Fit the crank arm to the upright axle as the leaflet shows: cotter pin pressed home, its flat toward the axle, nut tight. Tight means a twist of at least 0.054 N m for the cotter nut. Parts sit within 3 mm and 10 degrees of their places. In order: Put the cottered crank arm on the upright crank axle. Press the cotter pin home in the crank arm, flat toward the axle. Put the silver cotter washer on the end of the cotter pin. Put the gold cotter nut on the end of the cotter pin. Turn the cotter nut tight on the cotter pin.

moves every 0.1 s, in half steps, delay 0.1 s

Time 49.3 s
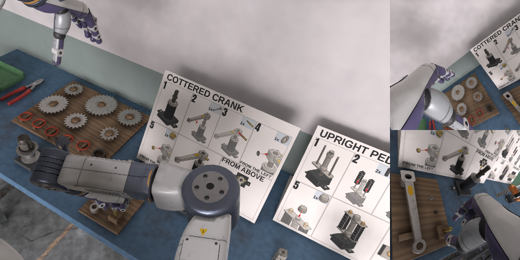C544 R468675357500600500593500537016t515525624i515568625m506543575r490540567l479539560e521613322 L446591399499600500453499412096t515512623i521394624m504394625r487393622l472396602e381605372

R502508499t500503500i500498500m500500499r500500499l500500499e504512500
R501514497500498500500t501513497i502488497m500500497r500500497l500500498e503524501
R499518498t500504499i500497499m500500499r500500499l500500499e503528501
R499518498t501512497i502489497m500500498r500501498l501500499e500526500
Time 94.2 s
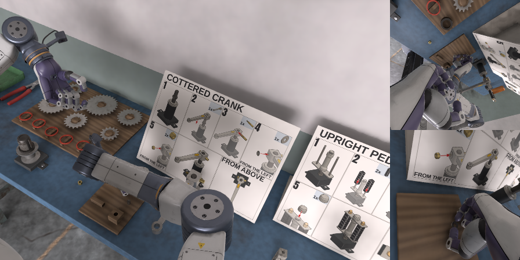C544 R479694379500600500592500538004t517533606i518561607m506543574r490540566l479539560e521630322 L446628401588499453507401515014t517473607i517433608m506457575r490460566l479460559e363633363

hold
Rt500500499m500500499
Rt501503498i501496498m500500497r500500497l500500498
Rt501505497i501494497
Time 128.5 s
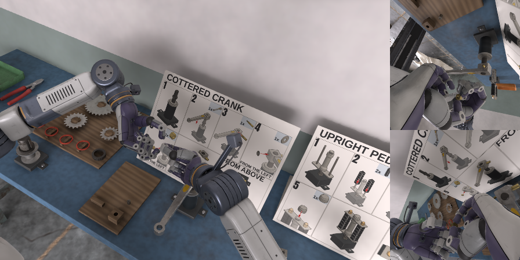C544 R496640377411499546532571563001t519534606i519556608m507545562r490542556l478542551e571657276 L497638375589499454526418551013t517473606i517434607m507457574r490460566l478460559e392642372

hold
L502500499501498502500
L504500499
L506498498503498501500
L506498498
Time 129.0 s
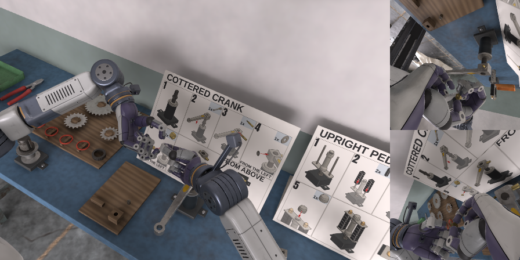C544 R496640377411499546532571563001t519534606i519556608m507545562r490542556l478542551e571657276 L497638375589500454526418551013t517473606i517434607m507457574r490460566l478460559e392642372

L504500499
hold
hold
hold
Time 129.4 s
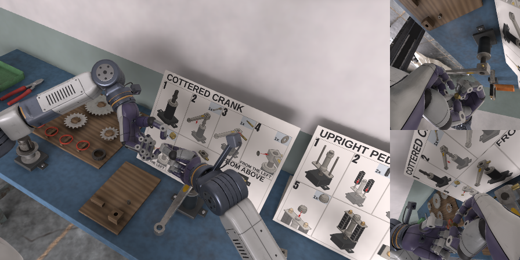C544 R496640377411499546532571563001t519534606i519556608m507545562r490542556l478542551e571657276 L498638375589501455526418550013t517473606i517434607m507457574r490460566l478460559e393642372

L504500499
L509500496
L511500496498500501500
L509500496
hold
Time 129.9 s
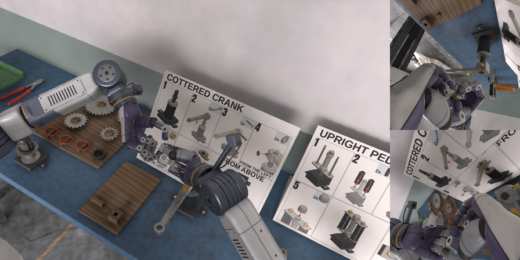C544 R496640377411499546532571563001t519534606i519556608m507545562r490542556l478542551e571657276 L499638374589501455526418551013t517473606i517434607m507457574r490460566l478460559e394642373

Rt499505498
Lt500495500i500505500
hold
Li500505500
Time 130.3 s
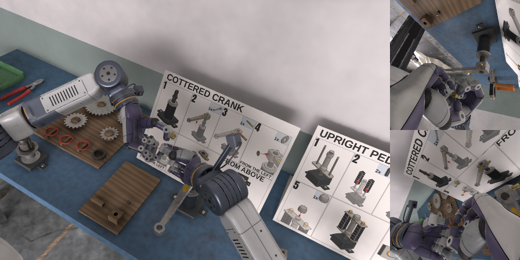C544 R496640377411499546532571563001t518534606i519556608m507545562r490542556l478542551e571657276 L500638374589501455526418551011t517472606i517435608m507457574r490460566l478460559e394642373

Lt500498500i500505500
Lt500498500i500505500
Lt500498500i500505500
Lt500497500i500499500
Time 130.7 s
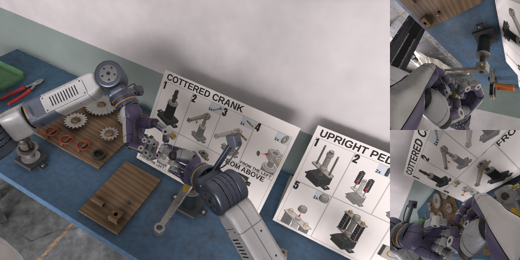C544 R496640377411499546532571563001t517534606i519556608m507545562r490542556l478542551e571657276 L500638374589501455526418551004t517468606i518441608m507457574r490460566l478460559e394642373

Lt500498500i500499500
Lt501499499i501503499
Lt501498498i501507497m500500498r500500498l501500498
Lt501496497i501508496m500500497r500500497
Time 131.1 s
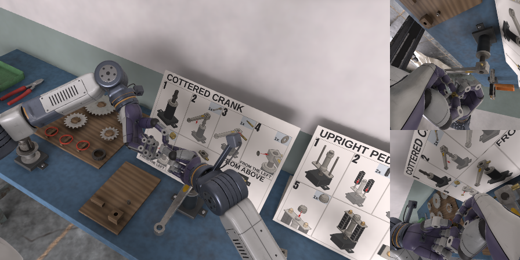C544 R496640377411499546532571563001t517534606i519556608m507545562r490542556l478542551e571657276 L500638374589501455526418551002t517466607i518441608m507457574r490460566l478460559e394642373

Lm500500497l501500497
L500498500i501506497m500500497r500500497
Lt500498500i501504498m500500497r500500497l500500498
Lt500499500m500500497l500500498
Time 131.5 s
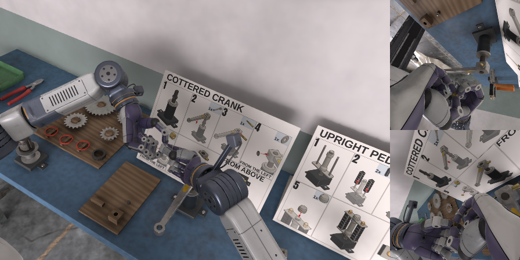C544 R496640377411499546532571563001t518534606i519556607m507545562r490542556l478542551e571657276 L500638374589501455526418551001t518466605i518443608m507457570r490460562l479460556e394642373

Lm500500497r500499498l500500498
Lm500499498l500499498
Ll500499499
hold
Rt501504498i501495497
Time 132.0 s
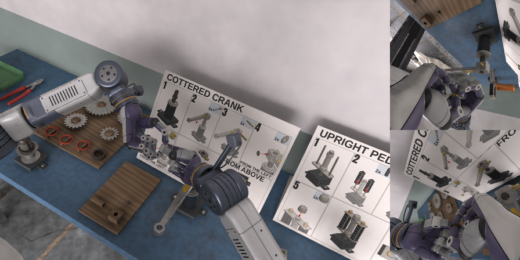C544 R496640377411499546532571563001t518534606i519556607m507545562r490542556l478542551e571657276 L500638374589501455526418551002t518466606i519442608m507456566r490459559l479459554e394642373

Rt500501499i500498499
Rt500499500i500501500
Rt500497500i500503500
Rt499495500i499505500
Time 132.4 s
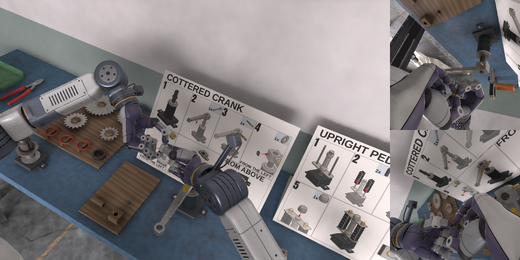C544 R496640377411499546532571563003t518533606i519557608m507545562r490542556l478542551e571657276 L500638374589501455526418551002t518466606i519443608m507456566r490459559l479459554e394642373

Rt499490501i499512500m500499505r500500503l500500503
Rt499494500i499509500m500498507r500499504l500499503
Rt499498500m500499508r500500505l501498506
Rm500500506r500500504l501499503
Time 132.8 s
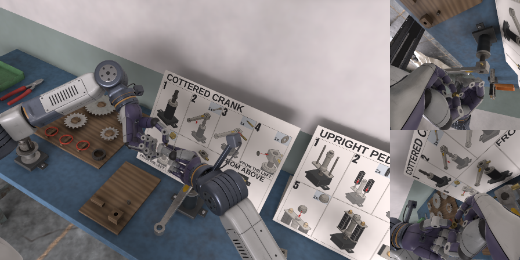C544 R496640377411499546532571563016t517525607i518568608m507543568r490542559l478541554e571657276 L500638374589501455526418551001t518466606i519443608m507456566r490459559l479459554e394642373

Rt500501500m500500505r500500503l500500503
R507500497r500498504l500499503
R541502484t501503499i500497499m500500501e525488464
R580506468501500497500t500501500i499500500m499500501 L500506500
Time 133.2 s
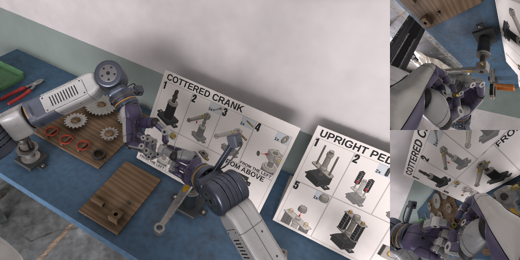C544 R497640376411499546532571563015t517526607i518568607m507543574r490541565l478539559e572657275 L499638374589501455526418551001t518466606i519443608m507456566r490459559l479459554e394642373

R600510460504500499500t500502499i500498499m499500500 L497538508506500498500
R601518462504500499500t500499500i500501500 L495574519509500494500
R591530470504500499500t500501500i500498500 L506596526512500491500
R576544481506500498500t500504499i500496499m500500497r500501498l501501498 L524598523515502490500
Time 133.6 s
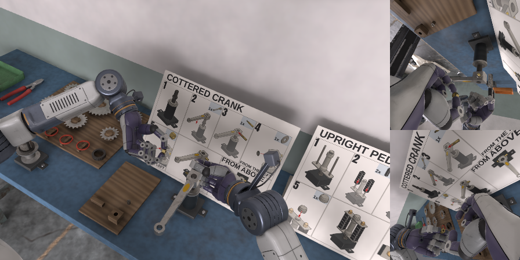C544 R518643368411500546533569564012t517527606i517567607m506543574r490540566l478539559e580654259 L499648377589500455524415548001t518466606i519443608m507456566r490459559l479459554e393645371

R556570491506500498500t501506498i501494498r500500497l501501497 L543578505514502492500
R540588497505500496500t500499500i500501500m500500501r500500501l500500501 L549550489e529516497
R520580503505500496500t500497501i500502501l500500502 L539522485504498499500
R503560507506500498500 L520506490
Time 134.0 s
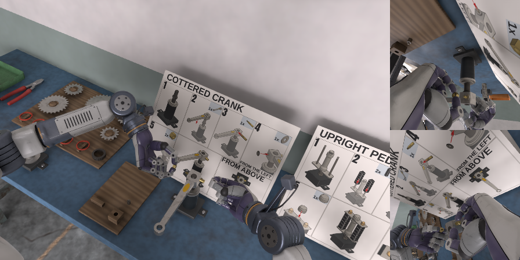C544 R529658367411500546535566567008t518530605i518564606m506543573r490540565l479539558e580658248 L507662377589499454521411541001t518466606i519443608m507456566r490459559l479459554e397651370

R488534509i500501501 L509500494
R484512508 L507500495
R482500509e499496513 L507500497
R482498509 L504500499
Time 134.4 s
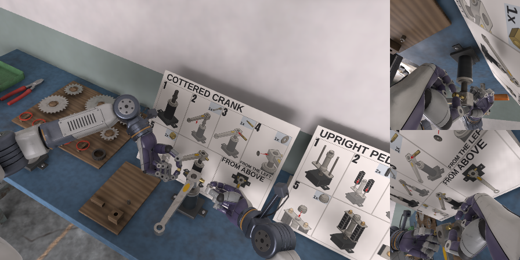C544 R526664368411499546535564568011t517528606i518566608m506543574r490540566l479539560e578662248 L510662376589499454520411540001t518466606i519443608m507456566r490459559l479459554e399652370

R488498507
hold
hold
hold
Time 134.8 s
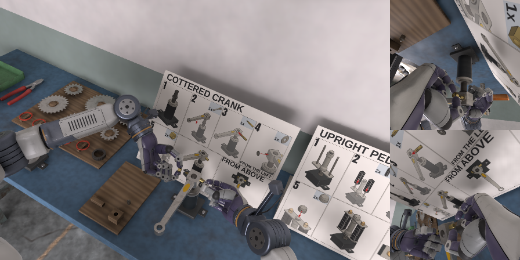C544 R524664370411500546535564568011t517528606i518566608m506543574r490540566l479539560e578661250 L510663376589499455520411540001t518466606i519443608m507456566r490459559l479459554e400651370

R496502501 L504500499501504502500
R490502506 L506502498501506502500
R488502507 L507502497
R487502505 L507500497
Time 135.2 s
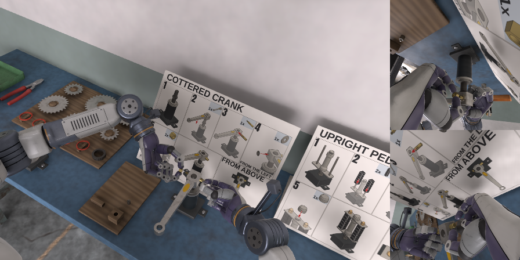C544 R523664370411500546535564568011t517528606i518566608m506543574r490540566l479539560e577662251 L511663375588500452522411540001t518466606i519443608m507456566r490459559l479459554e401651370

L506500498
hold
R500500500
Rt500505500i500495500
hold
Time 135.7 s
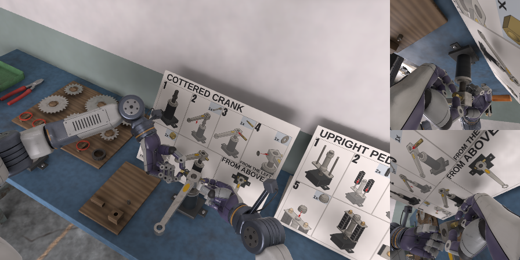C544 R522664371411500546535564568011t517528606i518566608m506543574r490540566l479539560e577662252 L512663375588500452522411540001t518466606i519443608m507456566r490459559l479459554e402651370

Ri500495500
Ri500495500
Rt500501500i501495500
Rt500502500i501495500
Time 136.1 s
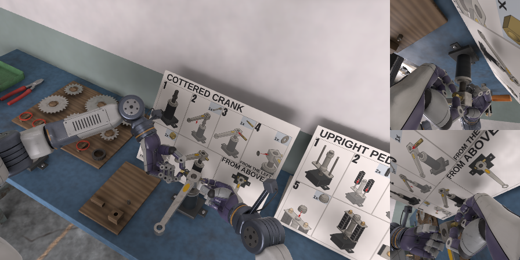C544 R522664371411500546535564568003t517533606i518560608m506543574r490540566l479539560e577662252 L512663375588500452522411540001t518466606i519443608m507456566r490459559l479459554e402651370

Rt500503500i501495500
Rt500503500i500500499
Rt500499500i500499499
Rt500501499i500496498r500500499
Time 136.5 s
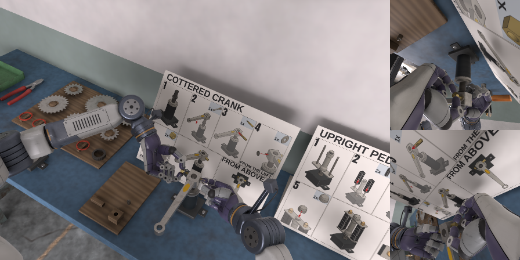C544 R522664371411500546535564568000t517535607i519557609m506543574r490540566l479539560e577662252 L512663375588500452522411540001t518466606i519443608m507456566r490459559l479459554e402651370

Rt501503498i501494497m500500497r500500497l500500498
Rt501505497i501493496
Ri501494497m500500497r500500497l501500497
Rt500505498i501493497m500500497r500500497
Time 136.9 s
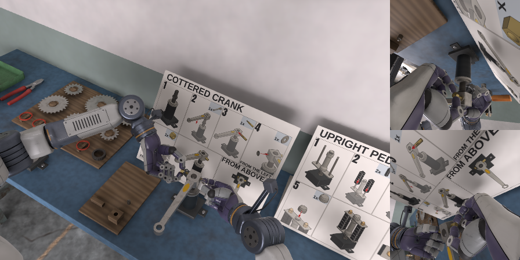C544 R522664371411500546535564568000t518535606i519556608m506543571r490540564l479540558e577662252 L512663375588500452522411540001t518466606i519443608m507456566r490459559l479459554e402651370

Rm500500497l501501498
Rm500500497r500500497l500500498
Rm500500497l500500498
Rm500500497r500501497l500500498
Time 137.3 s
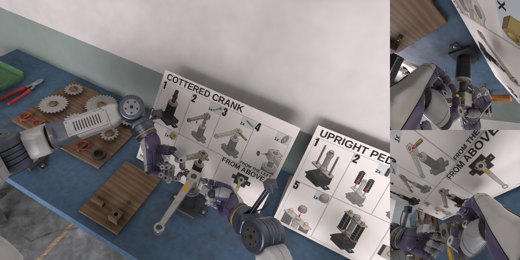C544 R522664371411500546535564568000t517535606i519555608m506543568r490540561l479540555e577662252 L512663375588500452522411540001t518466606i519443608m507456566r490459559l479459554e402651370

hold
Rm500501498r500501498l500501498
hold
L500498500500502500500
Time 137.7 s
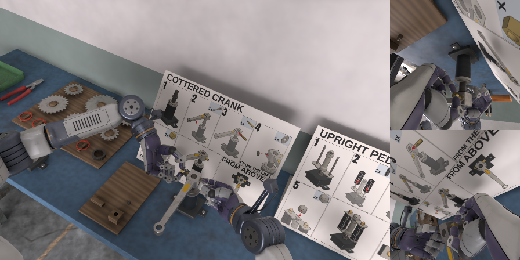C544 R522664371411500546535564568000t517536606i519555608m506544565r490541558l479540553e577662252 L512663375588500452522411540001t518466606i519443608m507456566r490459559l479459554e402651370

Rm500501498r500501499l500501499 L502498499501504502500
L504496499
L505498496501502502500
Rr500501499 L503498497
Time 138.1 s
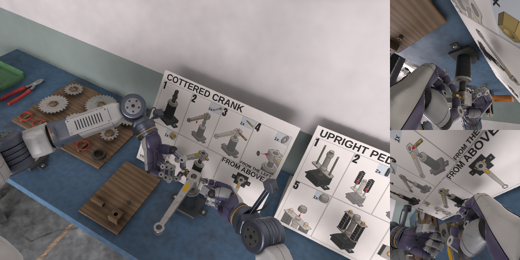C544 R522664371411500546535564568000t517535606i519555608m506545563r490542557l478542551e577662252 L512663375587501451523411539001t518466606i519443608m507456566r490459559l479459554e403650370

L501498497
L501500497
hold
L502502499
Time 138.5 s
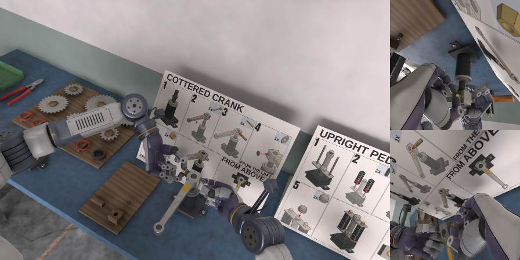C544 R522664371411500546535564568000t517536606i519555608m506545562r490543556l478542551e577662252 L513662374587501450524411539001t518466606i519443608m507456566r490459559l479459554e404650370

hold
hold
L500500500
L502498499
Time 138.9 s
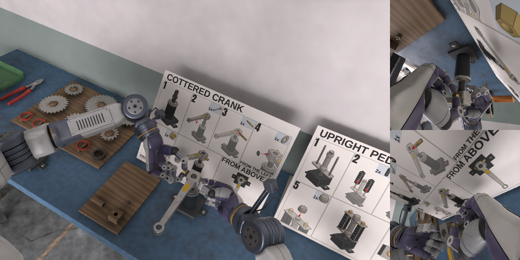C544 R522664371411500546535564568000t517535606i519555608m506545562r490543556l478542551e577662252 L513663374587501450524411539001t518466606i519443608m507456566r490459559l479459554e404650370

hold
hold
L501498497
hold
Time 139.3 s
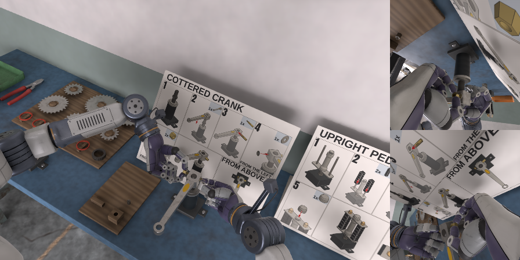C544 R522664371411500546535564568000t517535606i519555608m506545562r490543556l478542551e577662252 L513663374587501450524411539001t518466606i519443608m507456566r490459559l479459554e405650370

L501500497
L501502497
hold
L502500499
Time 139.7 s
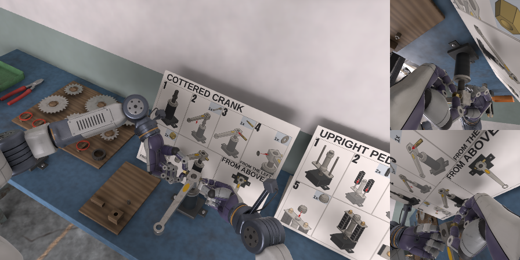C544 R522664371411500546535564568000t517535606i519555608m506545562r490543556l478542551e577662252 L513663374587501450524411539001t518466606i519443608m507456566r490459559l479459554e405650370

L502498499
hold
hold
hold
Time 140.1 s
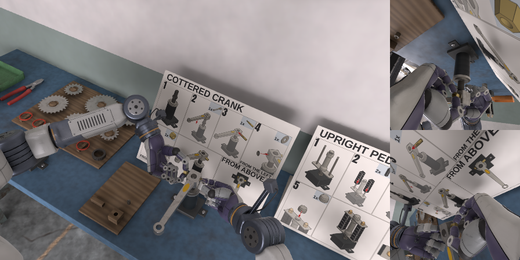C544 R522664371411500546535564568000t517535606i519555608m506545562r490543556l478542551e577662252 L514663374587501450524411539001t518466606i519443608m507456566r490459559l479459554e405651370

L502498499
hold
L504500499
hold
